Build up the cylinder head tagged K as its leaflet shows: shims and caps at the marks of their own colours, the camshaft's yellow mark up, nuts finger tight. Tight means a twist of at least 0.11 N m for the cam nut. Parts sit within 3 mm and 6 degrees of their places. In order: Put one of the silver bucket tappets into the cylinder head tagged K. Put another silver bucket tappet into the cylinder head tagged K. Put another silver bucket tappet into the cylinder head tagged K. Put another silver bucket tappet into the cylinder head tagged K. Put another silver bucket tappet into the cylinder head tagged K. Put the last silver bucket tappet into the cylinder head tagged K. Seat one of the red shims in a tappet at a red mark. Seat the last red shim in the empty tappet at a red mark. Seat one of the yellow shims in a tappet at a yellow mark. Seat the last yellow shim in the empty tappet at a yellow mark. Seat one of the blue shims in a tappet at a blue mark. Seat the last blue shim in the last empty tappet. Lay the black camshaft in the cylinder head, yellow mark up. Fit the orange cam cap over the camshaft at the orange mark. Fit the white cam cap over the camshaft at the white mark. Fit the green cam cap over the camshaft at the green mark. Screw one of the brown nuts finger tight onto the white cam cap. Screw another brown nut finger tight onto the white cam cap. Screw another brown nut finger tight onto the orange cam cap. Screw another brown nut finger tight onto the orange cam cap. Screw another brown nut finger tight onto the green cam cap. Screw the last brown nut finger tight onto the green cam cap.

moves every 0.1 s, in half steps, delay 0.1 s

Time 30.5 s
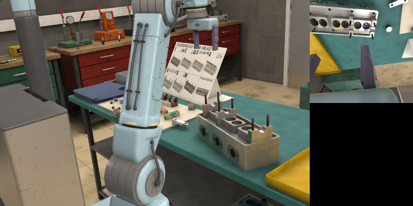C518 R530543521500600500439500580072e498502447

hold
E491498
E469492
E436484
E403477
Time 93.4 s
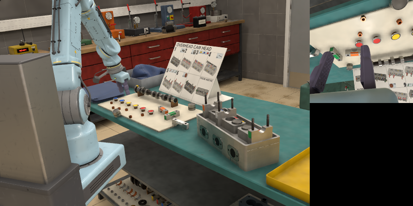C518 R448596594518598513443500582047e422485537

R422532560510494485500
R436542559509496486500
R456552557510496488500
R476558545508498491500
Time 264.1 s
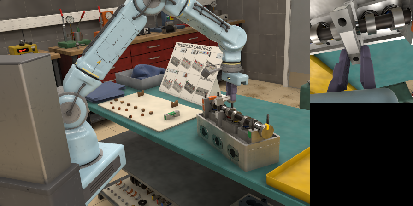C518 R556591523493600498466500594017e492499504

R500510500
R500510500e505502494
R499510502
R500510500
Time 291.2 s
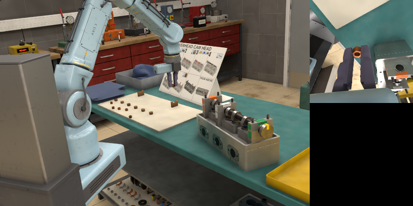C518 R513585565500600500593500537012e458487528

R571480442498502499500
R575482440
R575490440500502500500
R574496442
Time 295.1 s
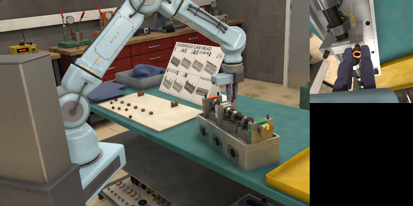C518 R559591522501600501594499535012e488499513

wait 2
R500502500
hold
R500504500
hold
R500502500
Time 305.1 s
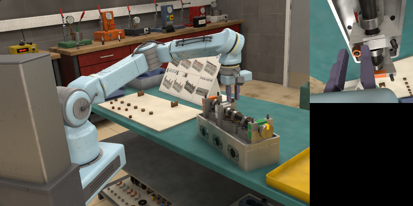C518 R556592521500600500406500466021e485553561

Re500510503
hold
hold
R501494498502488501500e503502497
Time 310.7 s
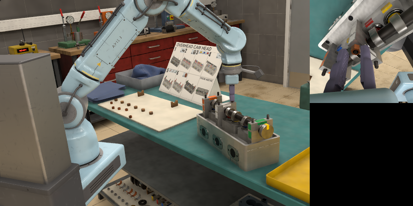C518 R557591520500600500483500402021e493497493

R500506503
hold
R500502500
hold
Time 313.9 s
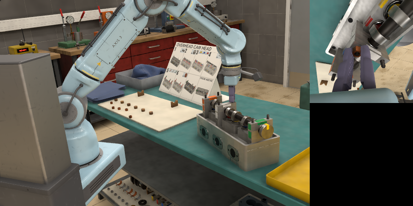C518 R557592520500600500457500410012e492497496

R500500500500530500500
R500500500500530500500
R502500501500532500500
R502500501500532500500
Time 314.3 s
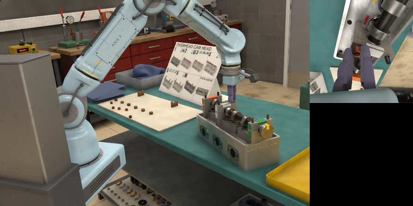C518 R557592521500600500438500422012e492497498

R502498501500530500500
R500498500500530500500
R500498500500532497500
R503498500498530499500
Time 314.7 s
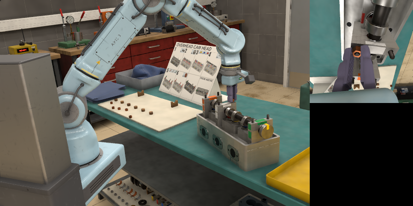C518 R556592521500600500421500439012e491497500

R501498498500530500500
R501498498500532500500
R501498498500532500500
R501498498501524498500
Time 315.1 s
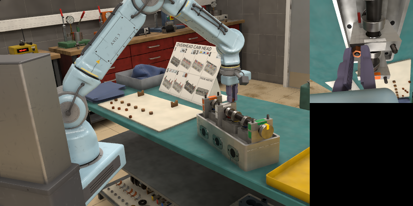C518 R556592521500600500409500459012e490497502

hold
R501498498498502499500
hold
hold
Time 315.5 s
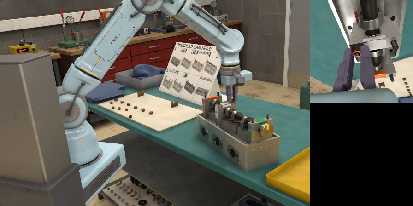C518 R556592521500600500406500466012e490497502

R501498498500518500500
R502498501500548500500
R499498502500570500500
R499498502500576500500
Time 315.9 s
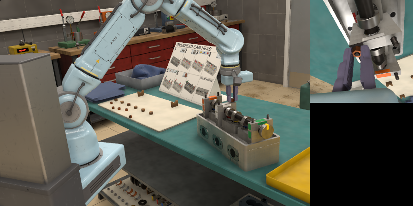C518 R556592522500600500401500489012e489497505

R500498500500576500500
R502498501500578500500
R502498501498578499500
R502498501498576499500
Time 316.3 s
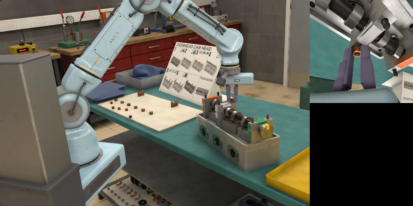C518 R556592522500600500411500545012e488498511

R503498500500578500500
R503498500500576500500
R502498501500578500500
R502498501500578500500
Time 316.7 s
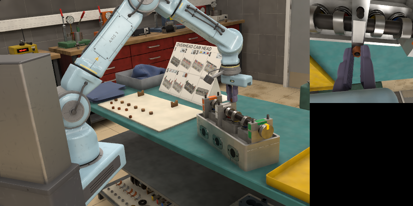C518 R557592523501600500450500587012e487499517

R503498500500576500500
R503498500500576500500
R503498500500578500500
R501498498500576500500
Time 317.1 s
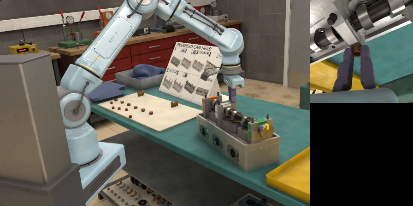C518 R558592523501600500507500600012e486502523

R501498498500576500500
R501498498500578500500
R501498498500576500500
R501498498500576500500
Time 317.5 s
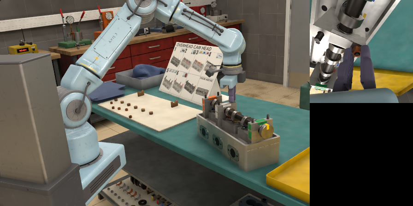C518 R559592523501600500561500580012e485505529

R500498497502576501500
R500498497503576500500
R500498497500576500500
R500498497500576500500
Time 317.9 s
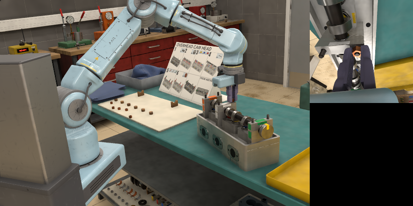C518 R559592522501600500594499533012e485509535

R498498496500576500500
R498498496500578500500
R497498497501576498500
R497498497501576498500
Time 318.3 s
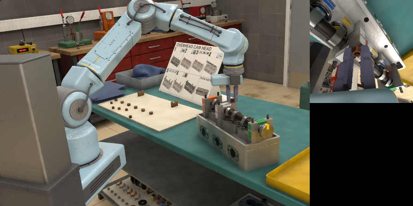C518 R559592521500600499597499476012e484514541

R497498497500576500500
R497498497500576500500
R497498497500560500500
R497498500500530500500
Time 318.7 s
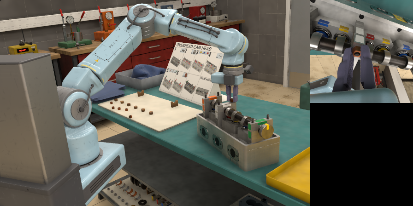C518 R559592520500600499569499428012e484520546

hold
hold
R500500500500500500514
R500500500500500500509
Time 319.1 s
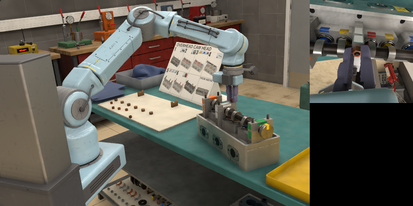C518 R558592520500600499564499423012e484520546

hold
hold
hold
hold
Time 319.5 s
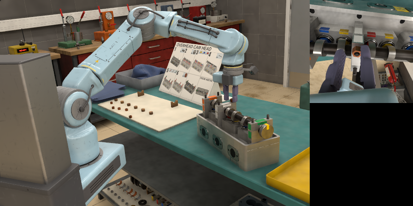C518 R559592520500600499564499423026e484520546

hold
hold
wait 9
R499500502500486500500
R497500503500462500500
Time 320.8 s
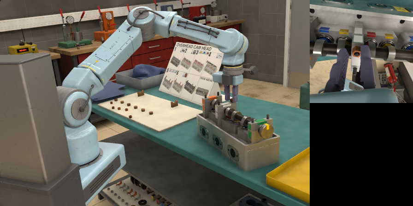C518 R559592520500600499565499424021e484520546

R496500505500444500500
R495500506500438500500
R492500506500436503500
R489500507500436503500
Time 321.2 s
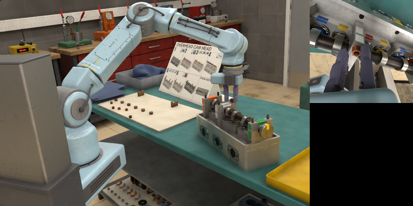C518 R559592520502600499589498455021e484514541

R498500499500526500500
hold
hold
hold
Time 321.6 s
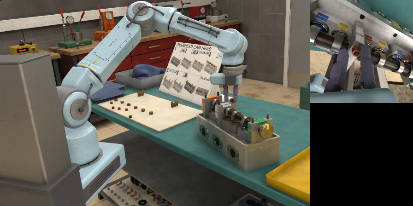C518 R559592521502600499587498450021e484516543

hold
R499500502500502500520
R499500502500506500500
R499500502500508500500
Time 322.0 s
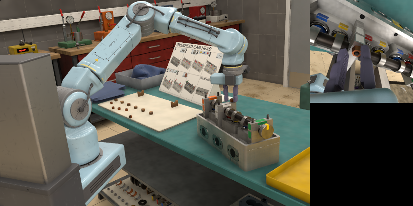C518 R559592520502600499586498449025e484516543

R499500502500508500500
R499500502500508500500
R499500502500508500500
R499500502500508500500
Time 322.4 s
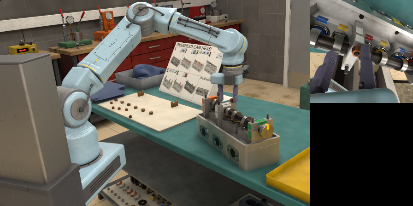C518 R559592520502600499583498444041e483517544

R499500502500508500500
R499500502500508500500
hold
hold
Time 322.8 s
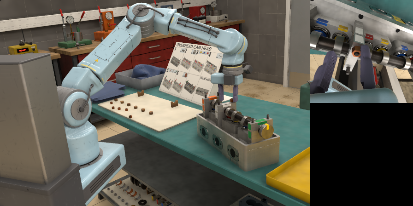C518 R559592520502600498580498439041e483517544

R500500500
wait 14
R499500502502500501500
hold
R499500502502500501500
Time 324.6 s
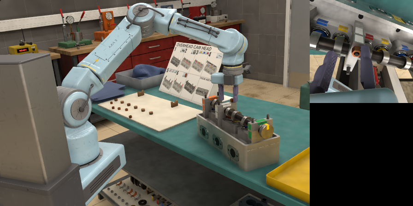C518 R559592520501600499580499439041e484517544

hold
hold
R499500502500488500500
R497500503500464500500
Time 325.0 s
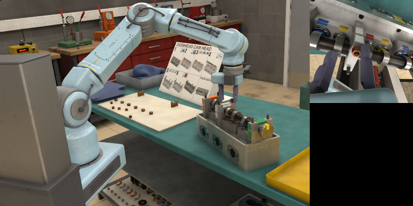C518 R559592520501600499580499440041e484517543

R496500505502448501500
R493500505502444501500
R491500505500442500500
R489500504499440502500
